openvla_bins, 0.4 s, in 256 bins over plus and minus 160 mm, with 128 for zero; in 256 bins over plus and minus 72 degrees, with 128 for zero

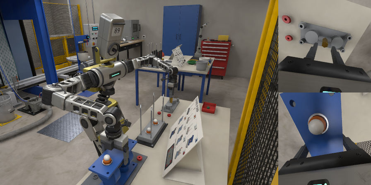R -104 285 764, 0 92 39, 90 17 -41, 96. L 274 22 1465, 1 92 39, 45 -35 82, 45. Base. Camera 696, -1 -92 -39

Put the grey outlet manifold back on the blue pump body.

127 61 99 128 128 128 198 128 128 128 128 128 128 105 128 128 128
